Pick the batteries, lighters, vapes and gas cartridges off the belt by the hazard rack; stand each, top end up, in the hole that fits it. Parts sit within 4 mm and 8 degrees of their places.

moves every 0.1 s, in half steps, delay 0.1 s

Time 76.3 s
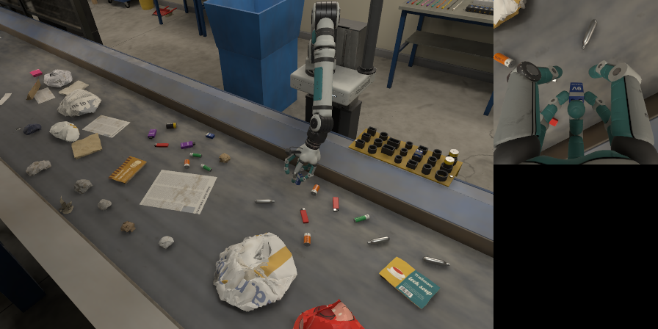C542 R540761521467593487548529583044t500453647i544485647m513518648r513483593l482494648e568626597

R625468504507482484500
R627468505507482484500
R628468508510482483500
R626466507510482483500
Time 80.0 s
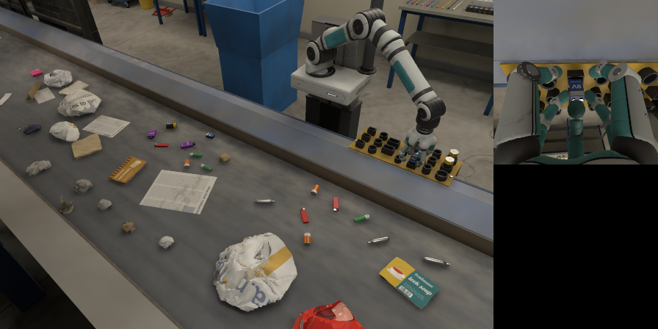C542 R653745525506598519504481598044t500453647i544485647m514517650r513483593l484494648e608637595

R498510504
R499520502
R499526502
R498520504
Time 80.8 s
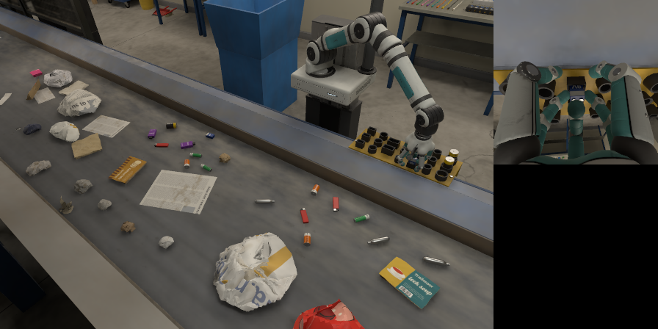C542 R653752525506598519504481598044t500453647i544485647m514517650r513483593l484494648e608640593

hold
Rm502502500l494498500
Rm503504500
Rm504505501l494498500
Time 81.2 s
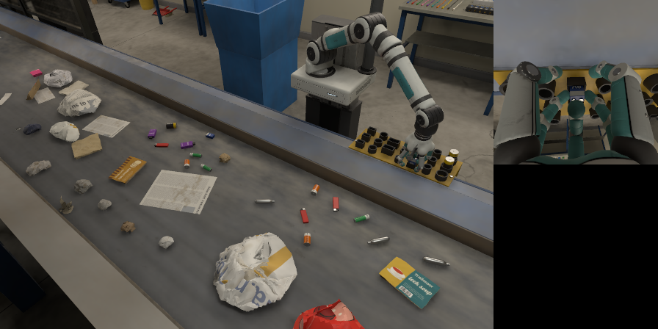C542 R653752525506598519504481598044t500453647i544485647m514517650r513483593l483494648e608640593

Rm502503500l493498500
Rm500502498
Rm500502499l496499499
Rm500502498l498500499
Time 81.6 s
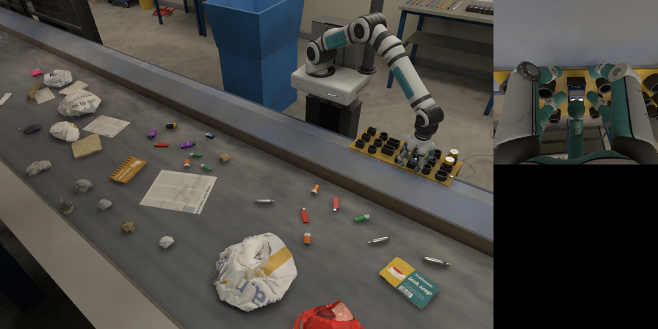C542 R653752525506598519504481598047t500453647i544485647m517521649r513483593l475491648e608640593

Rm500501498
hold
hold
R498474504
R498452504
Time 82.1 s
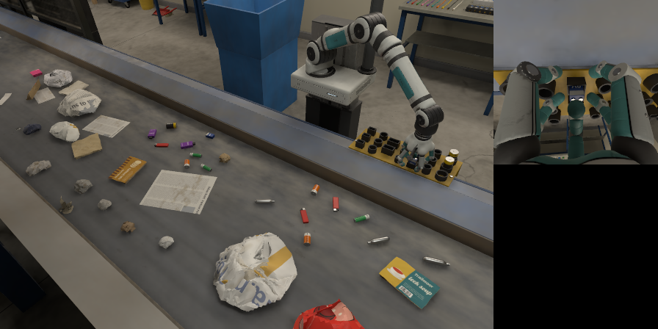C542 R653752525506598519504481598048t500453647i544485647m517522647r513483593l473491647e608640593

R490450502500506500500
R479464502499516502500
R461480498496532505500
R443494496492548507500
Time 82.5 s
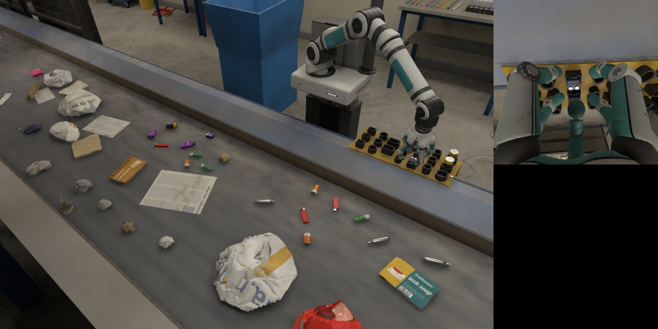C542 R651743525507598518510481598048t500453647i544485647m517523647r513483593l473491647e606635596

R423510496491562509500
R410522494492572514500
R407528493493578516500
R408530494494578517500
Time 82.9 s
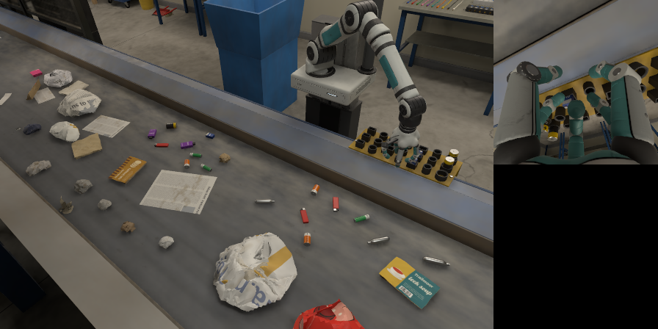C542 R635745523506599509552489585048t500453647i544485647m517523647r513483593l473491647e599629598

R408532495496578518500
R406530495498578519500
R405530496501578518500
R407532497505578518500
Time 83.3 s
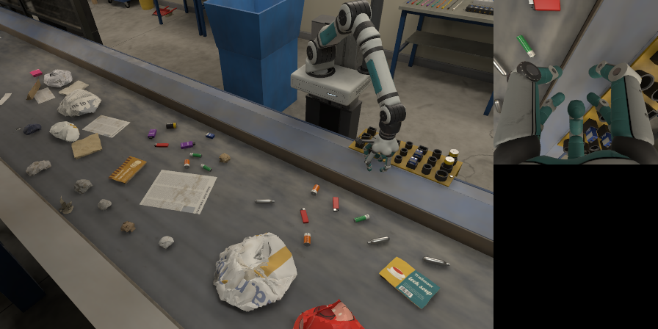C542 R615752521497600506591500541048t500453647i544485647m517523647r513483593l473491647e593629597

R407534497508578517500
R408532495508578517500
R404532498510578516500
R404532498512578512500
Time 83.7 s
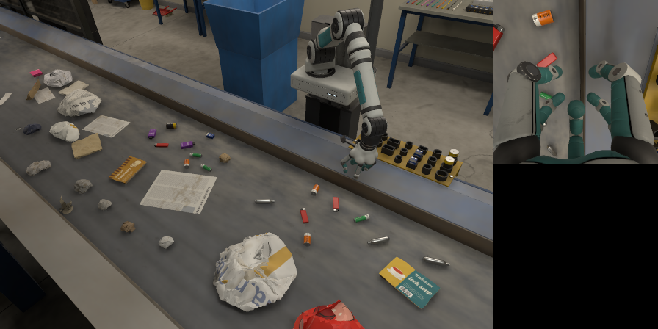C542 R594760520491598515598512483048t500453647i544485647m517523647r513483593l473491647e587634590

R406532499514578508500
R405532501516578507500
R403534502517576506500
R405532501516576503500
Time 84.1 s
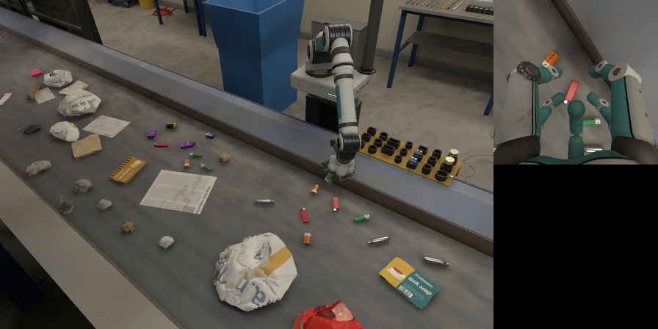C542 R573767520497595530571523434048t500453647i544485647m517523647r513483593l473491647e575644582

R415528503513568499500
R429524505512556499500
R449518505507542499500
R467510505504528500500
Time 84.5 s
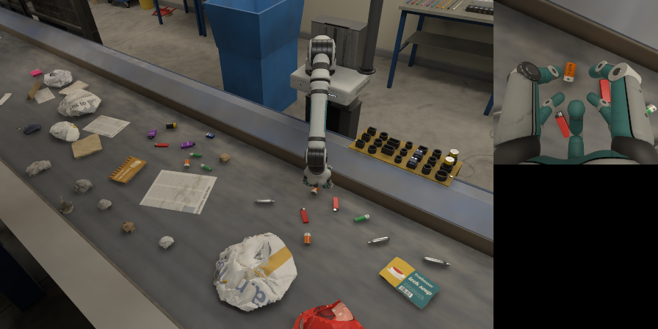C542 R555774520514591538530532410048t500453647i544485647m517523647r513483593l473491647e561656578

R483504503
R495500502500504500500
hold
hold
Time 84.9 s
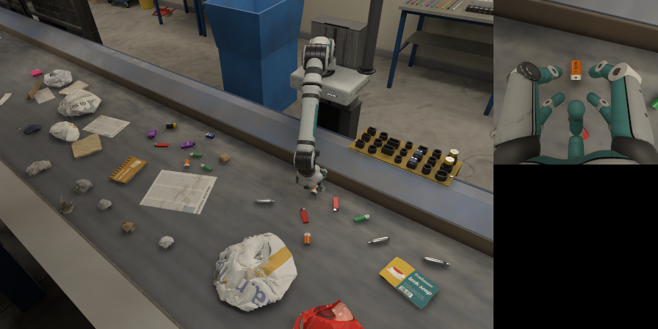C542 R551775520520590538518534408048t500453647i544485647m517523647r513483593l473491647e557659578

hold
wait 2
R507514519
R514534533
R517548536
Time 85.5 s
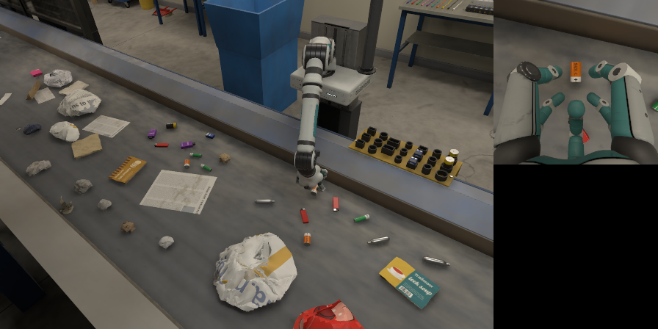C542 R552778523520590538518534408048t500453647i544485647m517523647r513483593l473491647e557658578

R516554533
R510550522
R502538510
R500524504
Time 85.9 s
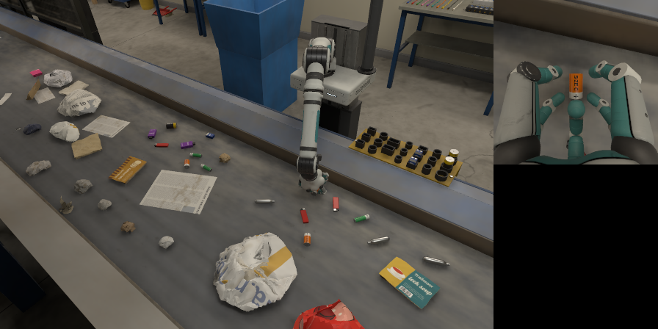C542 R555789528520590538518535408048t500453647i544485647m517523647r513483593l473491647e558661577

R501514503
R499504502
hold
hold
R501498503
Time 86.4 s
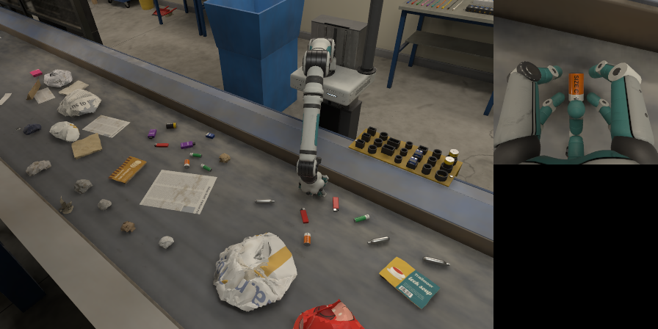C542 R555792528520590538518534408048t500453647i544485647m517523647r513483593l473491647e558664576

hold
hold
Rm498498500l503501500
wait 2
Rm498498500l503501500
Rm498498500
Rm499498500l503501500
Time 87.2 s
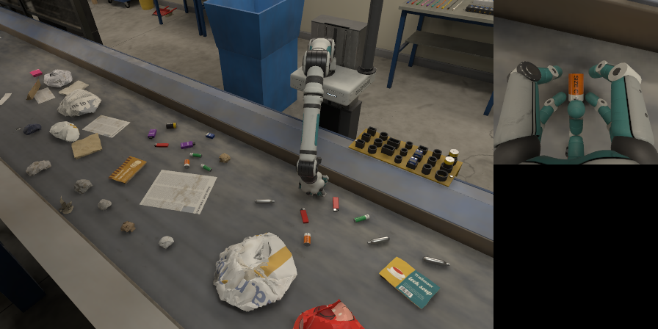C542 R555792528520591538518534408047t500453647i544485647m515521647r513483593l476492647e558664576

Rm499498500
Rm499498500l503501500
Rm498498500
Rm498498500l503501500
Rm498498500
Rm499498500
Rm499497500l503501500
